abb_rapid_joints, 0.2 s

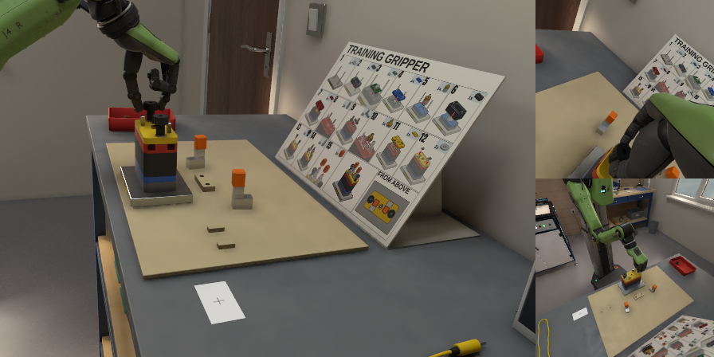R joints 24 0 100 -87 0, 592 -151 148, 0 0 -100, 100 1 0, 14, tips 17 25 125, 15 65 125, 7 45 70, -10 42 61. Torso joints 817. Base. Camera 258 -916 340, 58 73 -36, 80 -59 9
MoveAbsJ [24.0,-0.4,99.6,-86.7,-0.2], vmax, fine, tool0;
g_MoveTo 14.1;
Set_thumb [16.7,25.4,124.7];
Set_index [15.3,64.6,125.5];
Set_middle [6.8,44.6,69.7];
Set_ring [-10.5,42.0,61.1];
Set_torso [816.5];
Set_base [0.0,0.0,0.0];

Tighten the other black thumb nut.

g_MoveTo 14.0;
Set_thumb [5.7,26.4,123.7];
Set_index [24.3,64.6,124.5];
Set_middle [6.8,44.5,68.9];
Set_ring [-10.5,41.3,61.9];
Set_base [0.1,0.0,0.0];
